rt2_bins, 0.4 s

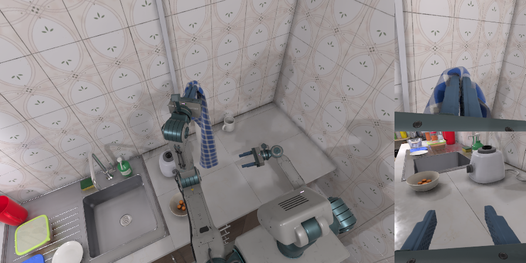R 588 -192 1021, 30 92 -24, 95 -31 0, 64. L 627 58 1666, 78 -63 0, -63 -78 0, 3. Camera -10 277 2236, 60 -20 -77, -41 -91 -8

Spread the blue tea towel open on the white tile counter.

0 122 116 133 134 126 141 118 128 115 129 127 127 94 255
